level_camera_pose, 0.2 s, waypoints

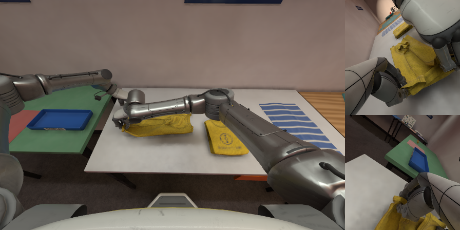R -269 566 378, 0 100 0, -100 0 9, 1, tips 18 46 132, 25 62 134, 6 63 134, -11 60 132. L -275 566 519, 0 100 0, -100 0 -3, 0, tips 18 -46 132, 25 -62 135, 7 -62 134, -11 -59 132. Base. Head 0 50. Camera 1462, 0 77 64, 100 0 0
R433641344500600500400500509001t500500500i500500500m500500500r500500500 L431641380500600500400500497000t500500500i500500500m500500500r500500500 B500500500 E500500

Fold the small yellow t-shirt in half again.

R433641344500600500400500509000t500512495i499491497m500496498 L431642380t501487495i499509497m500504499r500499500
